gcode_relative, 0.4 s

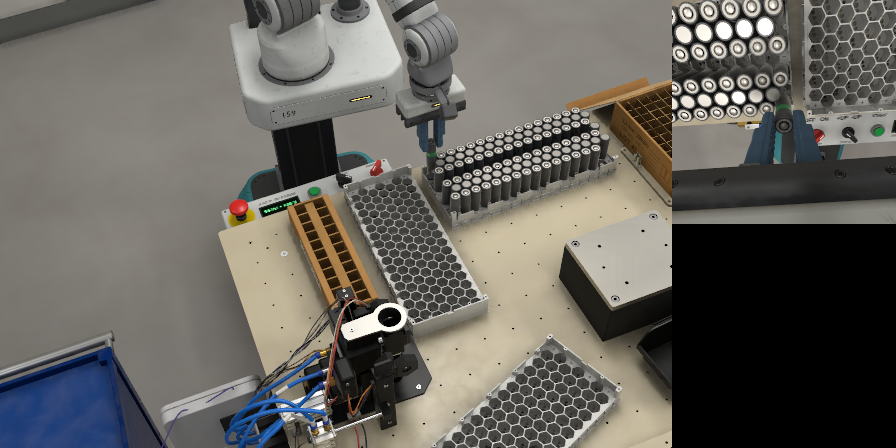R 458 185 112, 0 0 -100, 14 -99 0, 17. Camera 1484 -107 1144, -65 6 -76, 21 97 -9

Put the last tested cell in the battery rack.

G91 G1 X-0.7 Y0.7 Z-13.0 A0.0 B0.0 C0.0 S0.0
